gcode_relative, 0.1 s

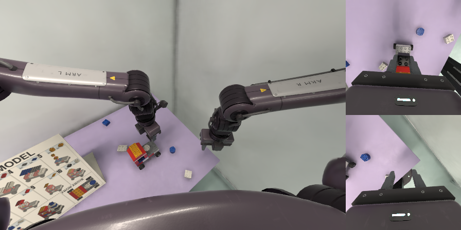R 328 -195 141, -1 -1 -100, -16 -99 1, 48. L 408 57 156, -1 0 -100, -84 -54 1, 31. Base. Camera 131 -9 664, 60 -7 -80, -11 -99 0

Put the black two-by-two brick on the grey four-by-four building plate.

T1 G91 G1 X-13.5 Y18.4 Z-13.1 A0.1 B0.0 C-1.6 S47.9
T2 G91 G1 X0.0 Y0.0 Z0.0 A0.0 B0.0 C0.0 S17.3
